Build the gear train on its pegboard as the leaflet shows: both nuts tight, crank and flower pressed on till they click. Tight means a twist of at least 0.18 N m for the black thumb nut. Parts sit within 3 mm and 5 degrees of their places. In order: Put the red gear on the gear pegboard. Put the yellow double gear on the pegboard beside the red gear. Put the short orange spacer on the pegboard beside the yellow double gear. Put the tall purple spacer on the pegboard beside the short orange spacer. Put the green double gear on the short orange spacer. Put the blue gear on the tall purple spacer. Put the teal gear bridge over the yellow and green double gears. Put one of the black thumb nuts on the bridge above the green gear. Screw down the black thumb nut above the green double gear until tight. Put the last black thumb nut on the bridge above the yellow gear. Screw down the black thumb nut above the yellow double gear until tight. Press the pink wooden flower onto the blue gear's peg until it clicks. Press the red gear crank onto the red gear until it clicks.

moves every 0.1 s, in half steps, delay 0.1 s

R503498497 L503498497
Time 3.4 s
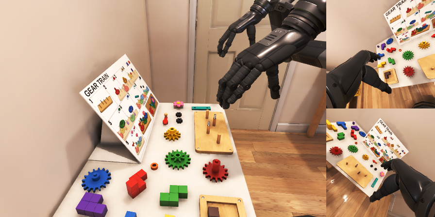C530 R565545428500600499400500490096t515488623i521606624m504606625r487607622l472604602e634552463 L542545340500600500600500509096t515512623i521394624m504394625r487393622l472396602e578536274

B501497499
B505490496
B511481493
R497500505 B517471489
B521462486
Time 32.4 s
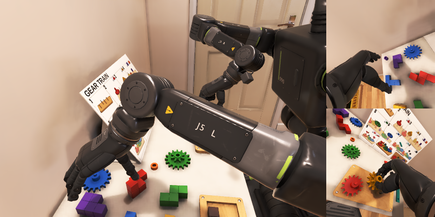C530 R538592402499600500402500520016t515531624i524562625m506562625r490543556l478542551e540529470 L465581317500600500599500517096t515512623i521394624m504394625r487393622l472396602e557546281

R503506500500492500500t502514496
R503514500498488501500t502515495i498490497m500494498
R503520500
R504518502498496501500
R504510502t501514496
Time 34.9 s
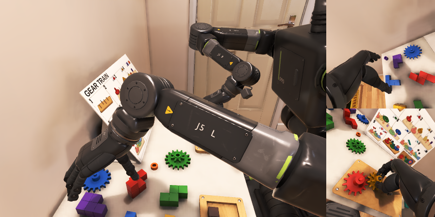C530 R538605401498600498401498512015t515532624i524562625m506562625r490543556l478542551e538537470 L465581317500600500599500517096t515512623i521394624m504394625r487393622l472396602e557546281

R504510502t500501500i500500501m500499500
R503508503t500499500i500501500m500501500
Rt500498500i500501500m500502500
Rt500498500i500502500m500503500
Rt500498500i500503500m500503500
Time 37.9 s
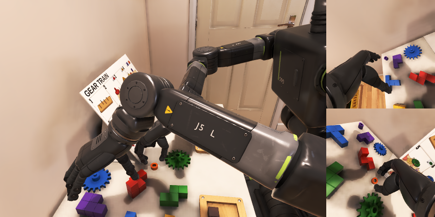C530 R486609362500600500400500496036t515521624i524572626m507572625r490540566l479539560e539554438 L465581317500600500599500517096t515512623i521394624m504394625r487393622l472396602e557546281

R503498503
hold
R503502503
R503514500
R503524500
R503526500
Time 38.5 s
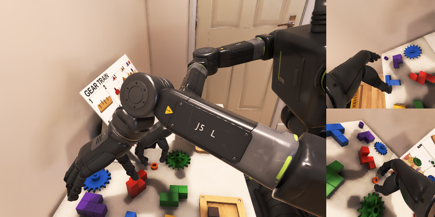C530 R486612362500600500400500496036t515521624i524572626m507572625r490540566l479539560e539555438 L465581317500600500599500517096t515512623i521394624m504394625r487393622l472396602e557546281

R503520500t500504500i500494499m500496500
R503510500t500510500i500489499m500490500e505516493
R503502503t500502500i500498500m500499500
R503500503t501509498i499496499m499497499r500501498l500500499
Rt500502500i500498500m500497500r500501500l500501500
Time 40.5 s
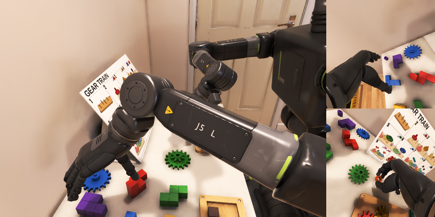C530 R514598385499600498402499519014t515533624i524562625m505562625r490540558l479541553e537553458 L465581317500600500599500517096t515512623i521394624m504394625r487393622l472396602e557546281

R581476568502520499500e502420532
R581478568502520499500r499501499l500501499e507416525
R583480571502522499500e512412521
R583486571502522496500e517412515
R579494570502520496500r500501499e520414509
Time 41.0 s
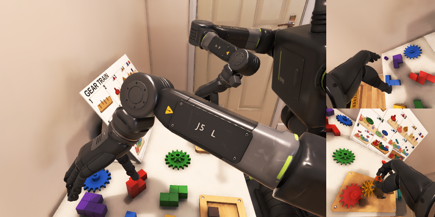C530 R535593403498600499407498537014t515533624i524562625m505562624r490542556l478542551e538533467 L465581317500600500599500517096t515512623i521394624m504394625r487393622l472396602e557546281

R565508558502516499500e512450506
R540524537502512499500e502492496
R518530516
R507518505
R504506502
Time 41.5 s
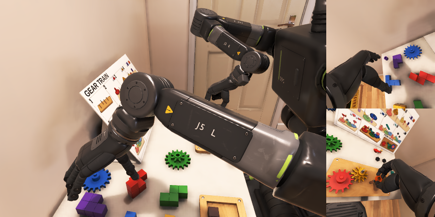C530 R547597414499600500411499546014t515533624i524562625m505562624r490543556l478542551e541523468 L465581317500600500599500517096t515512623i521394624m504394625r487393622l472396602e557546281

hold
hold
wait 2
R504508502498502501500
R506516501
R504520502498500501500
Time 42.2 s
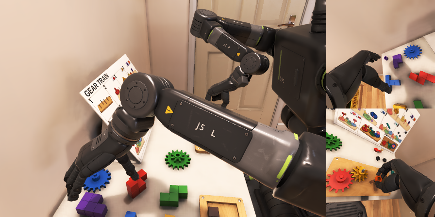C530 R547598414499600500411499546014t515533624i524562625m505562624r490543556l478542551e540525468 L465581317500600500599500517096t515512623i521394624m504394625r487393622l472396602e557546281

R501520502
R501512502
hold
hold
R503498503
R503500503
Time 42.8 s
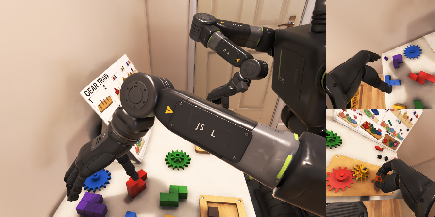C530 R547602413499600499411499546014t515533624i524562625m505562624r490543556l478542551e539528467 L465581317500600500599500517096t515512623i521394624m504394625r487393622l472396602e557546281

R501504502497500500500
R501506502t501519493i497489496m501492497
R503508503500500500500
R503508503
R501508502
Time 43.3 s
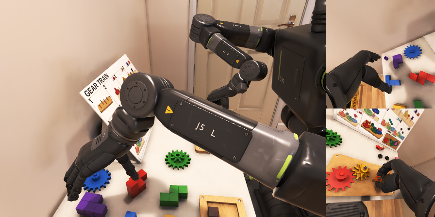C530 R547604414499600498411500546014t515533624i523563625m506563625r490543556l478542551e539529467 L465581317500600500599500517096t515512623i521394624m504394625r487393622l472396602e557546281

R503508503
R503510503
R503510503
R503510503
R503510503
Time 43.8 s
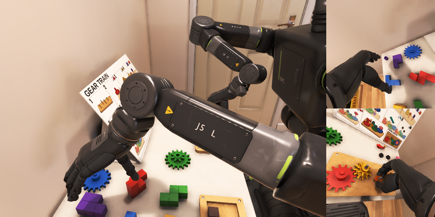C530 R547607414499600498411500546014t515533624i523563625m506563625r490543556l478542551e539531467 L465581317500600500599500517096t515512623i521394624m504394625r487393622l472396602e557546281

R503512503
R503510503
R501510502
R501510502
R503510503t500514495i499491497m500494497
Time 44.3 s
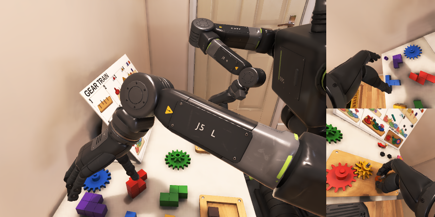C530 R547610414499600498411500546014t515533624i523563625m506563625r490543556l478542551e538533466 L465581317500600500599500517096t515512623i521394624m504394625r487393622l472396602e557546281

R503510503t500505498i499497499m500498499
R501510502t500499500i500501500m500501500
Rt500499500i500502500m500502500
Rt500499500i500502500m500502500
Rt500498500i500502500m500502500
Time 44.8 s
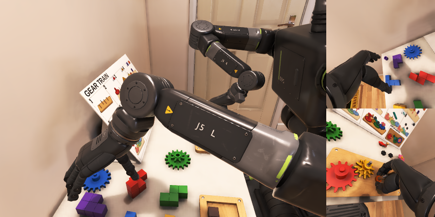C530 R547613414499600498411500546019t515531624i524565625m506564625r490543556l478542551e538535465 L465581317500600500599500517096t515512623i521394624m504394625r487393622l472396602e557546281

R501498502t500494500i500506500m500505500r500499501l500499501
Rt500492500i500507500m500506500r500497503l500500503
Ri500505500m500505500r500498506l500499504
Rl501497504
Rr500500503l501498505
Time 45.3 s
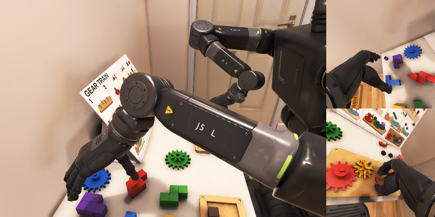C530 R547613414499600498411500546033t515523624i524572625m506571625r490540560l478541554e538535466 L465581317500600500599500517096t515512623i521394624m504394625r487393622l472396602e557546281

Rr500500502 Lr500502500
Rr500500502 Li501500500m501500500r500520501l501508504
Rr500500502l500500502 Li502500500r501552487l503537506
Rr500500502 Lm502500500r502563458l507561486
Rr500500502 Li502500500r502543447l506555457
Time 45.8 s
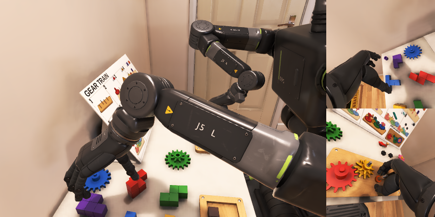C530 R547613414499600498411500546034t515522624i524572625m506571625r490540564l478539559e538535466 L465581317500600500599500517096t515512623i522395624m505394625r488431617l473419609e557546281

Rr500500502 Lr502515460l505527453
Lr501502486
Lr500500498l500499491
R501494502e500490497 L498500501t500498501i500505501m500503500r500500497l500500497
R503470503e504474505 L483512498t500495501m500505500
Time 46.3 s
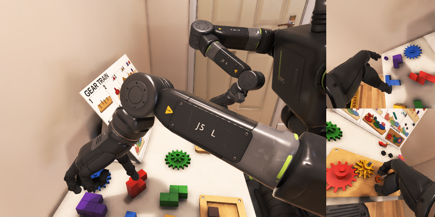C530 R547613414499600498411500546034t515522624i524572625m506571625r490540566l478539560e538535466 L465581317500600500599500517096t515512623i524395624m506394625r490460570l479461561e557546281

R501440504e510458515 L464526490t500493501i500507501m500507500
R489416506500498500500e516442533 L445540486t500489501i500510500m500511500
R476404512500494500500e526432551 L433552484t500487500i500512500m500512500
R454410522500488500500 L426556485t500488500i500511500m500512500
R433424528500484500500 L426554485t500489500i500511500m500512500
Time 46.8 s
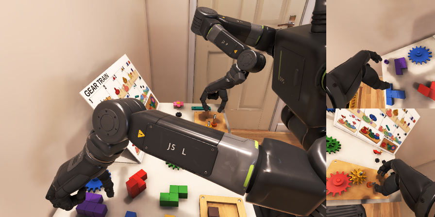C530 R543594415499600498410499544034t515522624i524572625m506571625r490540566l478539560e542523472 L452591314501600500599499517074t515498625i524410625m506408625r490460567l478461560e550549287

R420442534500482500500 L429556488t500487500i500511500m500512500
R412454535500482500500 L434556489t500487500i500511500m500512500
R409462537501482502500 L455548492t500489500i500506500m500511500
R408462538501482502500e531498555 L479536496t500498500i500505500m500505500
R409458537501482502500e527498543 L494516499t500498500i500504500m500504500
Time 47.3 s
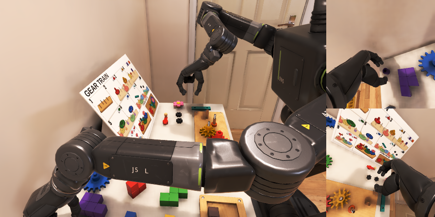C530 R519580424499600499404500528034t515522624i524572625m506571625r490540566l478539560e551518493 L435606311501600500599499517040t515481624i524424626m506426625r490460567l478461560e539555303

R411456536501482502500e520504535 L500502500t500498499r500500499
R411458539501482502500e517504527 Lt501485497i499508498m500508498r500500497l501500498
R413466542500482500500e511508520 Lt500499500i500501500m500501500r500500499l501500500
R430486534500486500500 Lt499501501i500499500m500499500
R454504522500490503500 Lr500500501l500500501
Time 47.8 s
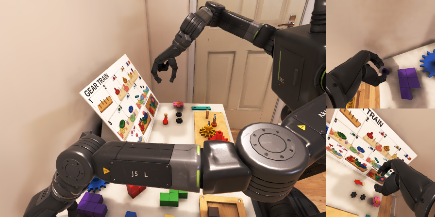C530 R495570434500600500401500512034t515522624i524572625m506571625r490540566l478539560e557518502 L435608310500600500599500517028t516474623i523431625m506431625r490460565l479461559e538556305

R479510509
Lt500501500
hold
R503498500500500500500
hold
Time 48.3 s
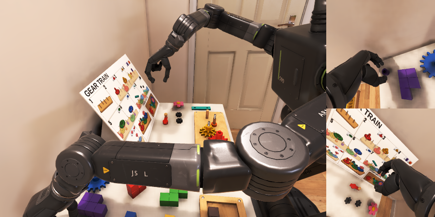C530 R491572436499600500400499509034t515522624i524572625m506571625r490540566l478539560e557520503 L435608310500600500599500517035t515478624i524428625m506429625r490460566l479461559e538556305

hold
L502510499
L500522497
L502526499
L501520502t500497500i500502500m500502500
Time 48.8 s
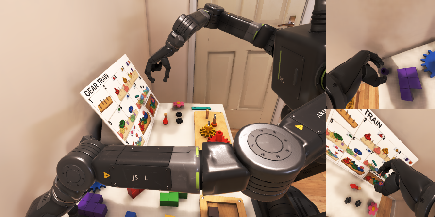C530 R490572436499600500400499509034t515522624i524572625m506571625r490540566l478539560e556520503 L435611310501600500599499517035t515478624i524428625m506428625r490460566l479461559e538557306

R504498502 L503512500t500491500i500508500m500508500
L503504500t500498500i500501500m500501500
Lt501491498i500504499m500504499r500500499l500500499
Lt500497500i500503500m500503500r500500501l500500501
hold
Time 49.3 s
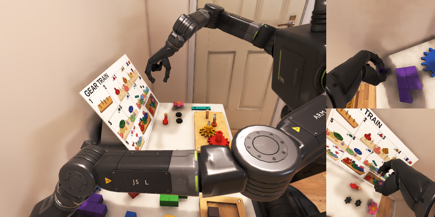C530 R491572436499600500400499509034t515522624i524572625m506571625r490540566l478539560e557520503 L434614310500600500599500517023t515471624i524433625m506433625r490460565l479461559e538559307

Lt500499501i500503501m500504501r500500501l500500501
Lt500500499i500501500m501500500
Lt501491497i499504498m500503498r500500498l500500498
L503492500t501483494i499508497m500507496r500500497l501500497
L503468500t502479493i499510497m499510496r500500497
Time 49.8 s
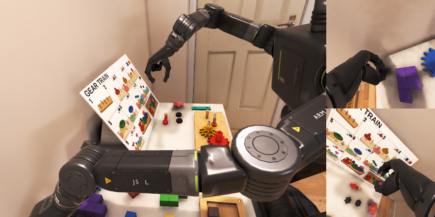C530 R491572436499600500400499509034t515522624i524572625m506571625r490540566l478539560e557520503 L434614310500600500599500517017t515469623i523436625m506436625r490460566l478461559e538559307

L506440501r500500497l501499497
L513414510i498510497r500500497
L523404522500502500500m500510496r500500497l501500498e510458471
L541420544500506500500r500500497l500500498e518464462
L557448564500508500500r500500497l500500498
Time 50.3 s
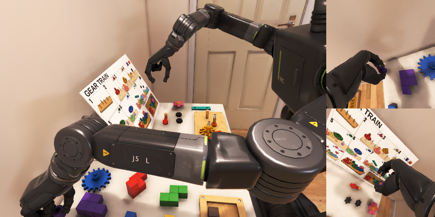C530 R491572436499600500400499509034t515522624i524572625m506571625r490540566l478539560e557520503 L438596313500600500599500516014t516466623i523438625m506437625r490460561l479460555e539552301

L567478577500508500500
L572496580500508497500t501483494r500499497l500499498
L578504584500508497500
L579500585502508499500
L579500585502508499500e508496488
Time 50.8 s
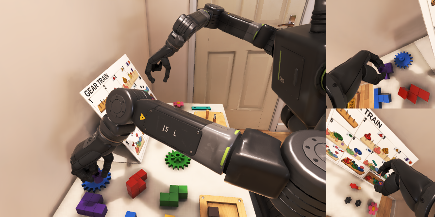C530 R491572436499600500400499509034t515522624i524572625m506571625r490540566l478539560e556520503 L456592333500600499600500508014t516467623i523438625m506437625r491459557l479459552e546550291

L579502585500508497500r499499499l500499499
L578502584500508497500
L576502585502508499500
L573502585500508500500r500498499
L572498583500508500500
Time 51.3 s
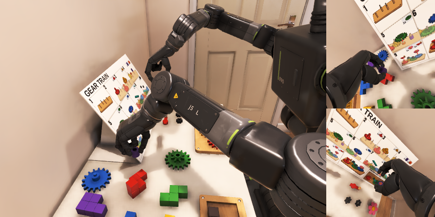C530 R491572436499600500400499509034t515522624i524572625m506571625r490540566l478539560e556520503 L476593355500600500600500502015t515467623i524437625m506437625r490459556l478458551e547551290

L573500585500508497500
L575502583500508497500e474500534
L578502584500508500500e471498541
L577500579500508500500
L575502581499508498500
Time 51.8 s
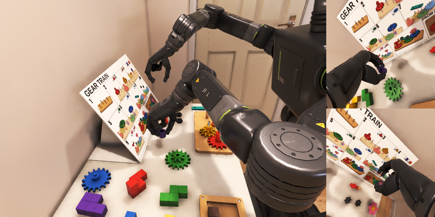C530 R491572436499600500400499509034t515522624i524572625m506571625r490540566l478539560e556520503 L496593378499600500600501494015t515467623i524437625m506437625r490457556l478458551e541552298

L574504579499508498500
L575504581502508499500
L580504580502508499500e468504575
L580502580500508500500
L576498578500508500500
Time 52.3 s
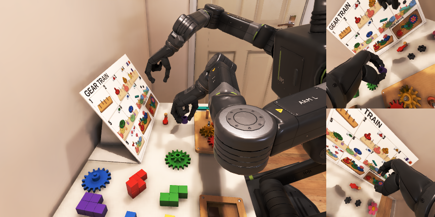C530 R491572436499600500400499509034t515522624i524572625m506571625r490540566l478539560e556520503 L516595399500600500599500487015t515467623i524437625m506437625r490457556l478458551e533554316

L577498582499508498500e477488598
R502498499 L577498582499508498500e480454603
L572500580500508500500e488444603
L567504570502508499500e497448592
L553510553e502470573
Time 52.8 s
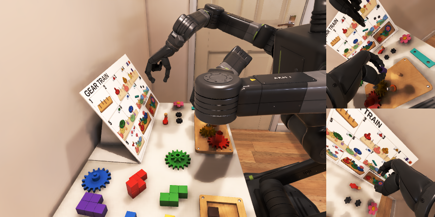C530 R491572437499600499400499509034t515522624i524572625m506571625r490540566l478539560e556520503 L536595421500600500598500480015t515467623i524437625m506437625r490457556l478458551e527547342

L535516531500502500500
L518512513500502500500
hold
hold
hold
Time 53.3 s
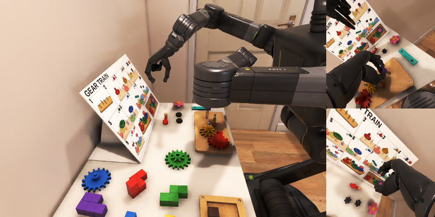C530 R491572436499600499400499509034t515522624i524572625m506571625r490540566l478539560e556520502 L542598427501600500597499478015t515467623i524437625m506437625r490457556l478458551e528544354

hold
hold
hold
L501498494t500483494
hold
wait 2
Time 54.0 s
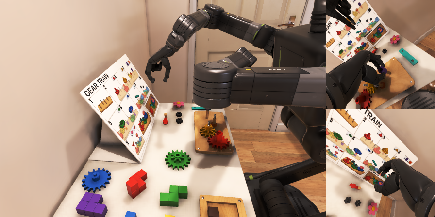C530 R491572437499600499400499509034t515522624i524572625m506571625r490540566l478539560e556520503 L542598427501600500597499478015t515467623i524437625m506437625r490457556l478458551e528544354

L502500499
L503504497503500503500
L503508495
L503510495503500503500
L500510497
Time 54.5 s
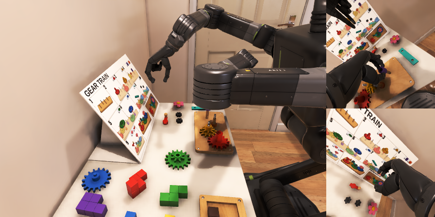C530 R491572437499600499400499509034t515522624i524572625m506571625r490540566l478539560e556520503 L542599426499600501597501478015t514467623i524437625m506437625r490457556l478458551e528545354

L502510499
L502498499
hold
hold
hold
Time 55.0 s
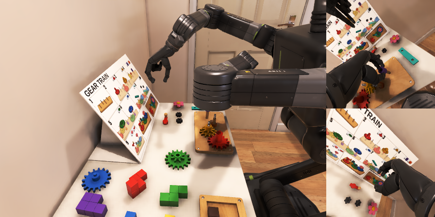C530 R491572437499600499400499509034t515522624i524572625m506571625r490540566l478539560e556520503 L542600426499600501597502478015t514467623i524438625m506437624r490457556l478458551e528546353

hold
Lt502482494
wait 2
L502496499
L500494500
L500496503503500500500
L501500502
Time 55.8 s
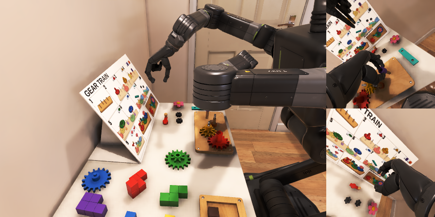C530 R491572437499600499400499509034t515522624i524572625m506571625r490540566l478539560e556520503 L542600427499600501597502478015t514467623i524438625m506437624r490457556l478458551e528546353

L503506497
L503508497
L503510497
L502510499
L500510497t503482494
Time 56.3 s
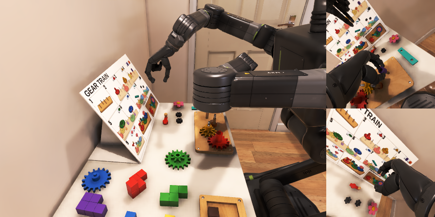C530 R491572436499600499400499509034t515522624i524572625m506571625r490540566l478539560e556520503 L542602427499600502597502478015t514467623i524438625m506437624r490457556l478458551e528547353

L500508497
L502510499
L502510499502500499500
L502510499
L502508499
